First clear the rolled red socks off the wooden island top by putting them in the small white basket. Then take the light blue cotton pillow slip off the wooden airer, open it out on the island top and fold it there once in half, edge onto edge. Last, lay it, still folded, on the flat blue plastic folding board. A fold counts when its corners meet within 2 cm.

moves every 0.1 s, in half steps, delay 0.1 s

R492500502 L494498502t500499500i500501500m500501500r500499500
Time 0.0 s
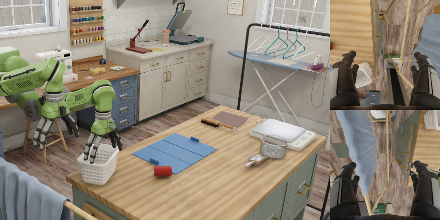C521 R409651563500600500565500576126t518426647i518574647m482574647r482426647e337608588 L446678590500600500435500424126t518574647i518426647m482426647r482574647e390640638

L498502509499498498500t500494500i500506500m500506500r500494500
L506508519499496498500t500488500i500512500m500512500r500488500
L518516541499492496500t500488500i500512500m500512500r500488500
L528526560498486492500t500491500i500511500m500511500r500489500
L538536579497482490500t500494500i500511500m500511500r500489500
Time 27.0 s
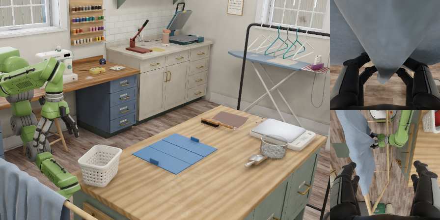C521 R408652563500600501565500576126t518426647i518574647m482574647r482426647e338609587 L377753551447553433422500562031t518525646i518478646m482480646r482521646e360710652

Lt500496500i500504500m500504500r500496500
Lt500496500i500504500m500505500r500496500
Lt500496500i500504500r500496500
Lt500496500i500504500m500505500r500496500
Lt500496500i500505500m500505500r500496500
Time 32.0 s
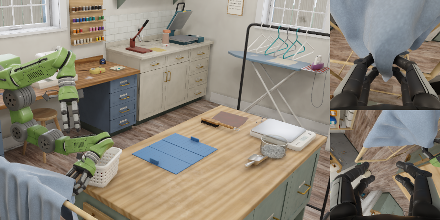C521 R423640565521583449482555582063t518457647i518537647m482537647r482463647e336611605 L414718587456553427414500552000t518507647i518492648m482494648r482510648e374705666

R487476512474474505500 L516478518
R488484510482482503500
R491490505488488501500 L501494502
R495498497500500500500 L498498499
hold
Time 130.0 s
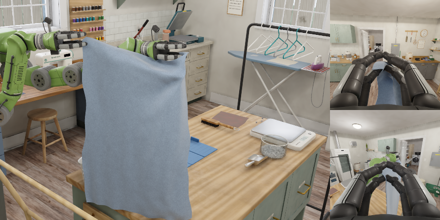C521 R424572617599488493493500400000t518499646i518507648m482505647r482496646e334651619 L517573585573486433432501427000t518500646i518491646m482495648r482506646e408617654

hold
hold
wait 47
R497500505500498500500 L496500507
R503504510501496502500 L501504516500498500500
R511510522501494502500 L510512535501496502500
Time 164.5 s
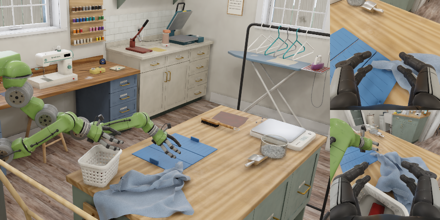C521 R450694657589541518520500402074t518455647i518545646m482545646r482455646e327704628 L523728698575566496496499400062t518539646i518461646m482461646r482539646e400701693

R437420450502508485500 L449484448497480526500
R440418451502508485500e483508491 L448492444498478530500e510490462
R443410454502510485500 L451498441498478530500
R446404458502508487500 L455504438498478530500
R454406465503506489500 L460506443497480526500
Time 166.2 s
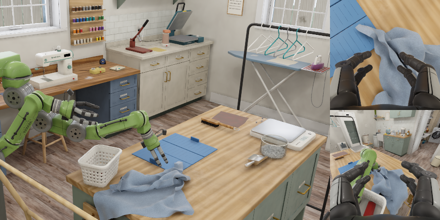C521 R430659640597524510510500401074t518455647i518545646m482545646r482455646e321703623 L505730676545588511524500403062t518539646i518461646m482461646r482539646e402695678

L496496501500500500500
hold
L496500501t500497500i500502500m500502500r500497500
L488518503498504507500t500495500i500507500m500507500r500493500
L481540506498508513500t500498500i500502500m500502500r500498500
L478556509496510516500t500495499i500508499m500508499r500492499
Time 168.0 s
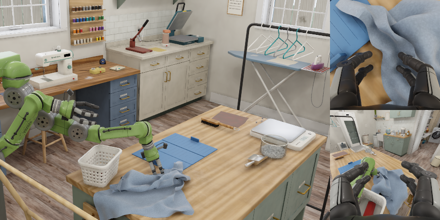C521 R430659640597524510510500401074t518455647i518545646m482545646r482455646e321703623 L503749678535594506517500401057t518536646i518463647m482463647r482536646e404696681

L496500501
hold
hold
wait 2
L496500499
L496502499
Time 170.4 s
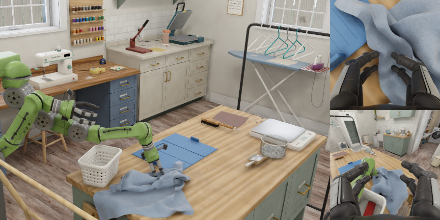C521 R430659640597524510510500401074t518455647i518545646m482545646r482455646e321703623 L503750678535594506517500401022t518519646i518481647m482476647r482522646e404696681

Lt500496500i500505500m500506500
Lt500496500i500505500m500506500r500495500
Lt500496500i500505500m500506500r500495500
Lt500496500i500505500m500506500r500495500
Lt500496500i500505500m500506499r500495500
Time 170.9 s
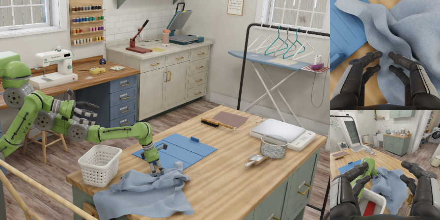C521 R430659640597524510510500401074t518455647i518545646m482545646r482455646e321703623 L503750678535594506517500401009t518513646i518488647m482483647r482516647e404696681

Lt500496500i500505500m500506499r500495500
Lt500496500i500505500m500506499r500495500
Lt500496500i500505500m500506500r500495500
Lt500496500i500506500m500505500r500495500
Lt500495500i500506500m500505500r500495500
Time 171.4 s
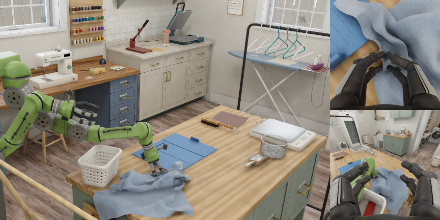C521 R430659640597524510510500401074t518455647i518545646m482545646r482455646e321703623 L503750678535594506517500401000t518507647i518494647m482489647r482511647e404696681

Lt500495500i500506499m500506500r500494500
Lt500494499m500507499r500493499
Lm500508499r500498499
Lt501496499m500505498r500496499
Lt501485492i500523487m500522488r500478489
R498500501 Lt500473483i500539472m500537474r500462475
Lt500465474i500548458m500546461r500453462
Lt500466475m500546462
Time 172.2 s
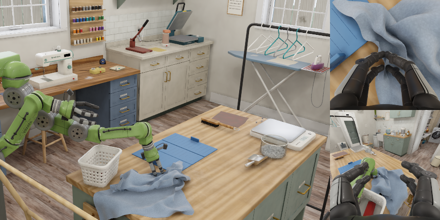C521 R430659640597524510510500401074t518455647i518545646m482545646r482455646e321703623 L503749678535594506517500401000t519503646i518495648m482493647r482508647e404696681

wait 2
L499492504501500498500
L503482510503500495500
L512464519502500491500r500454463
L521450527502500487500
L527448542503500482500
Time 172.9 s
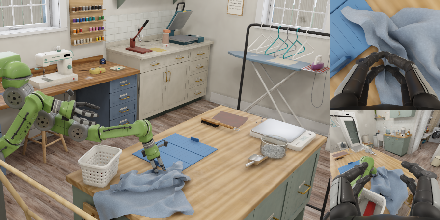C521 R430659640597524510510500401074t518455647i518545646m482545646r482455646e321703623 L506744681540591507517500401000t519503646i518495648m482493647r482508647e404695682

L528460554503500482500
L530474568503500482500
L533484578505500480500
L534492582505500480500
L534492582505500480500
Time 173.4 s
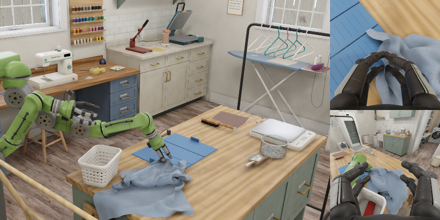C521 R430659640597524510510500401074t518455647i518545646m482545646r482455646e321703623 L515738699554584510517500402000t519503646i518495648m482493647r482508647e405695690

L532490580503500480500
L529490579503500480500
L524494581505500480500
L519498584505498480500
L511502588506494477500
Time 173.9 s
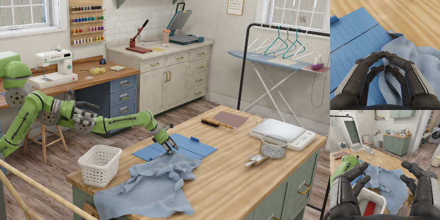C521 R430659640597524510510500401074t518455647i518545646m482545646r482455646e321703623 L524737720567574512518500402000t519503646i518495648m482493647r482508647e406692700

L505504588505492476500
L499508588506492477500
L497508588505494480500
L491512588505494480500
L484516586505492482500
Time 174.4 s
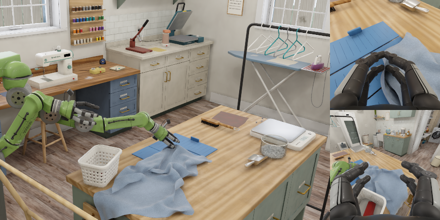C521 R430659640597524510510500401074t518455647i518545646m482545646r482455646e321703623 L526739743578560519524500403000t519503646i518495648m482493647r482508647e403695709

L478518575504492486500
L479514564503494489500
L482512545502496491500
L488504529503496495500
L491502511501498498500
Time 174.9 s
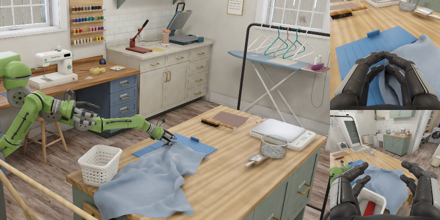C521 R430659640597524510510500401074t518455647i518545646m482545646r482455646e321703623 L522743759582552524528500404000t519503646i518495648m482493647r482508647e400697715

hold
hold
hold
L496496499
hold
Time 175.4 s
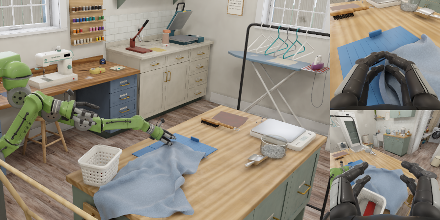C521 R430659640597524510510500401074t518455647i518545646m482545646r482455646e321703623 L522743759582552525529500404000t519503646i518495648m482493647r482508647e400697715

hold
hold
hold
hold
hold
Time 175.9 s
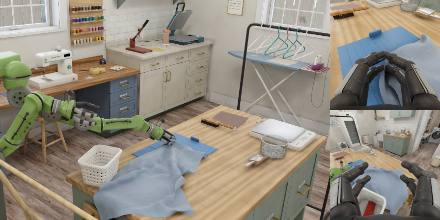C521 R430659640597524510510500401074t518455647i518545646m482545646r482455646e321703623 L522743759582552525529500404000t519503646i518495648m482493647r482508647e400697715

hold
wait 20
Lt500469477i500547460m500545464r500455465
Lt500483488i500532477m500530479r500469480
Lt500509498i500500494m500500495r500499496
Lt500524500i500477498m500479499r500520499
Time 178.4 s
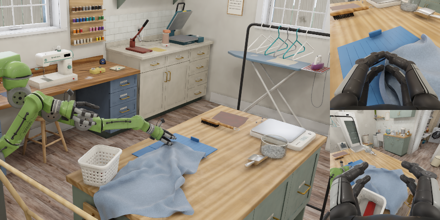C521 R430659640597524510510500401074t518455647i518545646m482545646r482455646e321703623 L522743759582552525529500404000t519506646i518496647m482492646r482508646e400697715

Lt500524501i500474500m500475500r500525500
Lm500476502r500524502
Lm500489501r500511501
Lm500498500r500502500
Lt500501500r500499500
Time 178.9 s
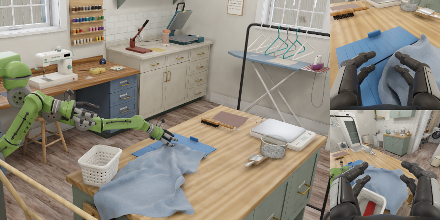C521 R430659640597524510510500401074t518455647i518545646m482545646r482455646e321703623 L522743759582552525529500404044t519530647i518470646m482468647r482532647e400697715

hold
hold
hold
hold
L493494498
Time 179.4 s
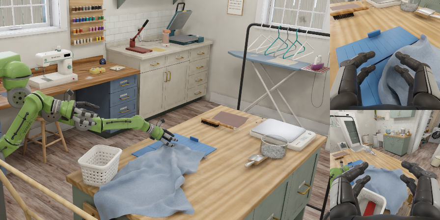C521 R430659640597524510510500401074t518455647i518545646m482545646r482455646e321703623 L522743759582552525529500404044t519530647i518470647m482469646r482531646e400697715

hold
hold
hold
hold
L493484498t500502500i500497500m500498500r500502500
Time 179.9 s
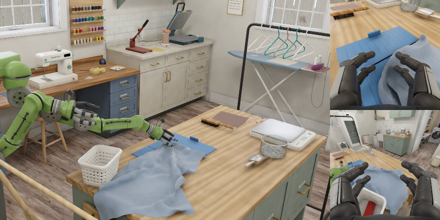C521 R430659640597524510510500401074t518455647i518545646m482545646r482455646e321703623 L522743759582552525529500404044t519530647i518470647m482469646r482531646e400697715

L490468495t500508500i500492500m500492500r500507500
L483450491499498502500t500512500i500487500m500488500r500512500
L473438487498498507500
L465440481494496514500t500506500
L457452473490494522500
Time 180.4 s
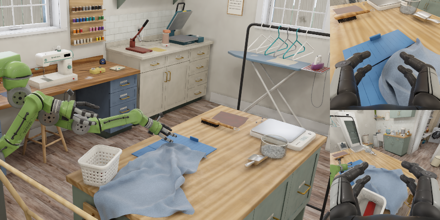C521 R430659640597524510510500401074t518455647i518545646m482545646r482455646e321703623 L517732757579556525530500405068t519542647i518458647m482458646r482542646e396702713

L451468469488490529500i500499500
L449478467489488533500
L451482469489490533500
L456484471488492531500
L467488480490494524500
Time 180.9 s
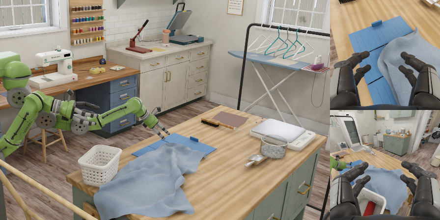C521 R430659640597524510510500401074t518455647i518545646m482545646r482455646e321703623 L505727749560576524538499408070t519543647i518457647m482457646r482543646e397699709

L478490488494496516500
L488494493
hold
hold
hold
hold
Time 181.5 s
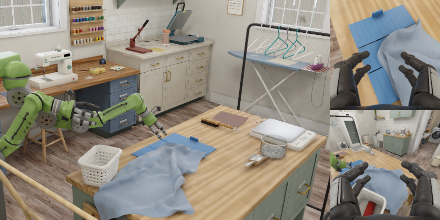C521 R430659640597524510510500401074t518455647i518545646m482545646r482455646e321703623 L502726747554581523540500408070t519543647i518457647m482457646r482543646e398697709

hold
L498498501
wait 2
L496498499
hold
L496498499500498500500t500497500i500503500m500503500r500497500
L491502498499496502500t500495500i500505500m500505500r500495500
L486506496497494505500m500505500r500495500
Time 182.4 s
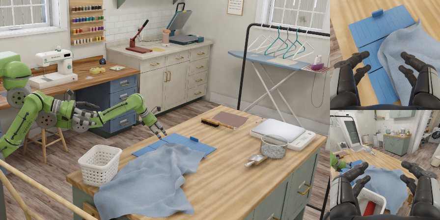C521 R430659640597524510510500401074t518455647i518545646m482545646r482455646e321703623 L502726747553581524541500409068t519542647i518458647m482458646r482542646e398696709

L477514492494488508500t500499500i500501500m500501500r500499500
L468522491491480513500t500493499i500511499m500511499r500489499
L459530489489476518500t500498500i500502500m500502500r500498500
L455532488487474520500t500494499i500508499m500508499r500492499
L455532488489474518500t500502500i500497500m500497500r500503500
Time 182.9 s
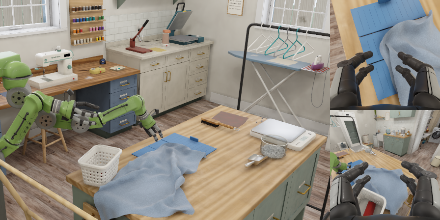C521 R430659640597524510510500401074t518455647i518545646m482545646r482455646e321703623 L495732745540588525554499416053t519535646i518466646m482466646r482534646e398696707

L462528490490476515500
L471518494493484512500m500496501r500504501
L482508495494490508500
L489504497
hold
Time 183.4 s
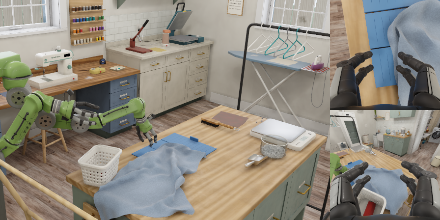C521 R430659640597524510510500401074t518455647i518545646m482545646r482455646e321703623 L488738743527593524566500425057t519537646i518464646m482464647r482537647e398696707

hold
hold
L498518501
L499538502
L497544503
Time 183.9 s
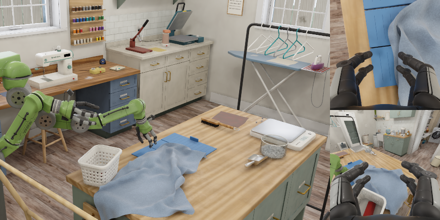C521 R430659640597524510510500401074t518455647i518545646m482545646r482455646e321703623 L488742744526594523566500425057t519537646i518464646m482463647r482537647e398697707

L498534501
L496524499
L496514499
hold
hold
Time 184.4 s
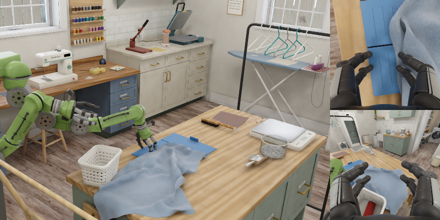C521 R430659640597524510510500401074t518455647i518545646m482545646r482455646e321703623 L488748744527593524566500425057t519537646i518464646m482464647r482536647e397699707

L490502507
L479502514
L473500521
L469500522
L469500522
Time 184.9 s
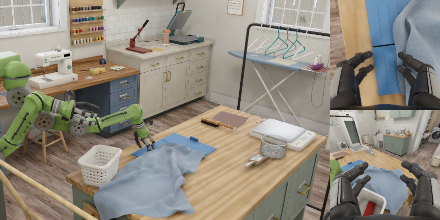C521 R430659640597524510510500401074t518455647i518545646m482545646r482455646e321703623 L484748747527593523566499425057t519537646i518464646m482464647r482538647e394701708

L473500521r500498500
L481500514
R498498499 L491496505
L498482499
L505468494r500498500
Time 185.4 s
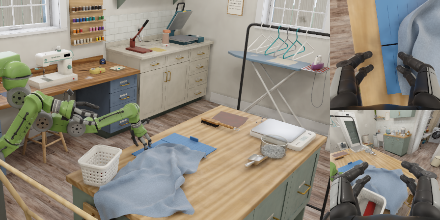C521 R430659640597524510510500401074t518455647i518545646m482545646r482455646e321703623 L480748750527594523566500425057t519537646i518464646m482464647r482537647e392703709

L516466485r500499500
L526478474
L529490471r500501500
L526500476
L516502485
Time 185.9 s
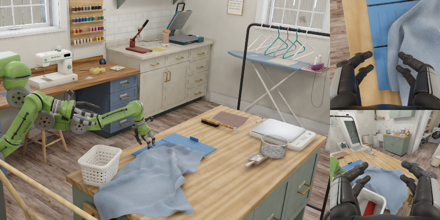C521 R430659640597524510510500401074t518455647i518545646m482545646r482455646e321703623 L487743745526594524566500425057t519537646i518464646m482464647r482536647e397697707

hold
hold
hold
hold
L496498499
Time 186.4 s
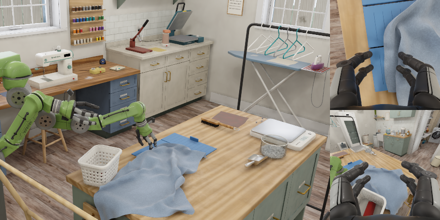C521 R430659640597524510510500401074t518455647i518545646m482545646r482455646e321703623 L488744744527593524566500425057t519537646i518464646m482464647r482537647e398697707

L497502503t500495500i500505500m500505500r500495500
L497508511
L498512515t500499500i500501500m500501500r500499500
L497514509t500493499i500510499m500511498r500489498
L498510501t500499500i500501500m500501500r500499500
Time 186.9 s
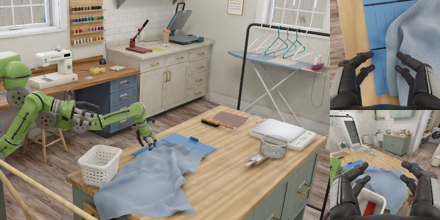C521 R430659640597524510510500401074t518455647i518545646m482545646r482455646e321703623 L488747746526594523566500425049t519533646i518468646m482468647r482532646e398697708

L500504494t500495499i500508499m500508498r500492498
L505500488t500502501i500497501m500496501r500503501
L508498485
L512498484
L512498484m500498500
